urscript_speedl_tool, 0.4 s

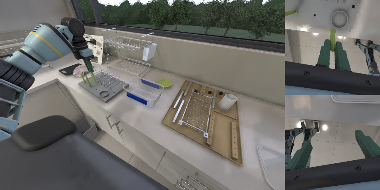R 456 246 -23, 0 100 0, 97 0 -26, 90. L -312 277 520, 0 100 0, 79 0 -62, 11. Base. Head 26 43. Camera 1354, 0 68 73, 100 0 0

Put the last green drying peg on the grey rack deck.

speedl(in_tool([0.000, 0.000, 0.000, 0.00, 0.00, 0.00]), a=5) # right
rq_move(48) # right
speedl(in_tool([0.000, 0.000, 0.000, 0.00, 0.00, 0.00]), a=5) # left
rq_move(255) # left
set_base([-0.025, 0.004, 0.132])
set_head([0.00, 0.00])
